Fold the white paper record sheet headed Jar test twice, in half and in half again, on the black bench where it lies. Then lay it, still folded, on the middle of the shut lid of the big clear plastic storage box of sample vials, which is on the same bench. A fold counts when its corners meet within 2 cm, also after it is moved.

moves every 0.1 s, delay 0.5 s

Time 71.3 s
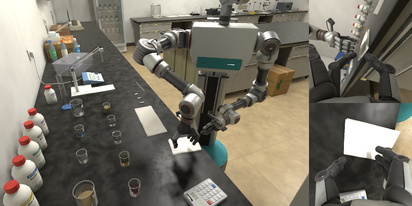C531 R532664422498599512591497542073t500453645i523544647m500545646r477545646e486568477 L565671455414500449485596525019t500519645i523397629m500483647r477397629e678661540

R505518503497504501500e505507497
R501515501
R500512500500500500500
R500510500
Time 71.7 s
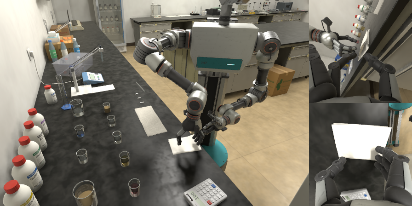C531 R538665427493600502596507525073t500453645i523544647m500545646r477545646e486567476 L565671455414500449485596525019t500519645i523397629m500483647r477397629e678661540

R500509500
Rm500501501r500501501
Ri500502501r500502501
Rm500502501
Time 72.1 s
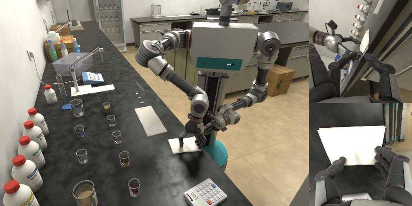C531 R541673428490600498598510518073t500453645i523544647m500545646r477544646e489570475 L565671455414500449485596525019t500519645i523397629m500483647r477397629e678661540

Rt500501500r500503501
Ri500503501m500503501
hold
Rr500504501
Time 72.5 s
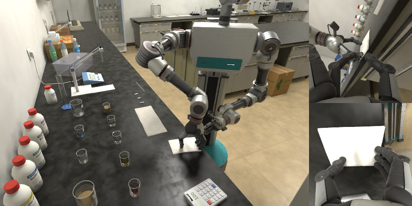C531 R541673428492600498598508518072t500453645i523543646m500543646r477543646e489571475 L565671455414500449485596525019t500519645i523397629m500483647r477397629e678661540

Ri500503501m500503501
Ri500504501m500504501r500504501
hold
Rr500505501
R499506500
R498495500501499502500i500504501m500504501
R497482498502498502500
R490478493504493500500i500499500m500500499r500502500
R483483490507488497500m500498499r500498499
